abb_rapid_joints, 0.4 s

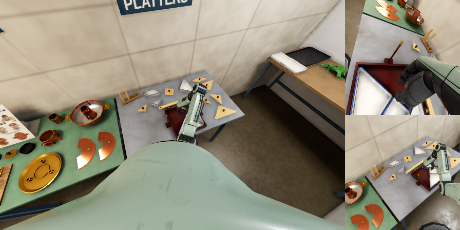R joints 18 27 83 26 -109 -84, 606 -101 952, -6 -20 -98, 27 94 -21, 20, tips 20 36 149, 30 75 150, 8 76 150, -13 48 79. Torso joints 750. Base. Camera 100 -1 1716, 53 -1 -84, -1 -100 0
MoveAbsJ [18.4,27.3,82.7,26.3,-109.3,-83.6], vmax, fine, tool0;
g_MoveTo 20.1;
Set_thumb [19.8,36.4,148.6];
Set_index [30.5,75.4,150.1];
Set_middle [7.9,75.7,150.0];
Set_ring [-13.4,48.2,79.4];
Set_torso [750.2];
Set_base [0.0,0.0,0.0];

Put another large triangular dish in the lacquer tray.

MoveAbsJ [18.5,27.5,82.7,26.6,-109.6,-83.8], vmax, fine, tool0;
Set_thumb [19.9,35.8,148.9];
Set_index [30.7,75.7,150.3];
Set_middle [7.8,75.8,150.0];
Set_ring [-13.4,48.2,79.5];
Set_torso [742.8];
